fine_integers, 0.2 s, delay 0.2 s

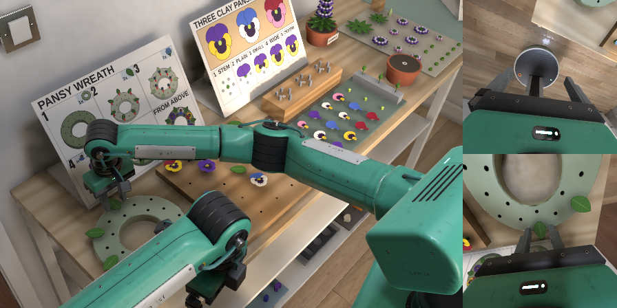R 753 -134 52, 0 0 -100, 23 97 0, 37. L 359 22 232, -1 0 -100, 0 -100 0, 110. Base. Camera 144 382 1019, 34 -60 -72, -85 -53 4
75295,-13351,5233,3601,31200,-3,3711,35898,2223,23165,-31399,3,129,11000,0,0,0

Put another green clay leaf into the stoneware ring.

72137,-17795,7516,1538,31338,-4,4011,35890,2232,23165,-31390,4,124,11000,2,5,2
